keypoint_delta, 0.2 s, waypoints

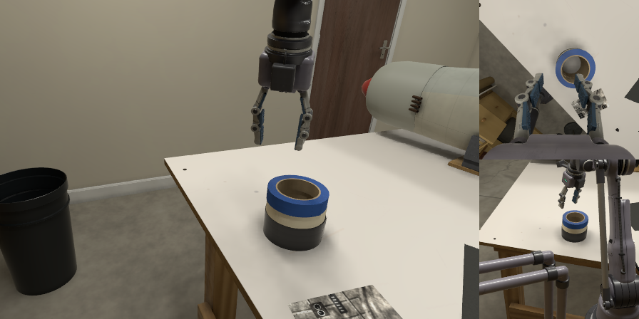R 80 174 503, 4 98 20, 97 1 -24, 58. Camera 368, 2 40 92, 100 -6 0

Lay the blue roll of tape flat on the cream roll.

R500488500500500500500500500
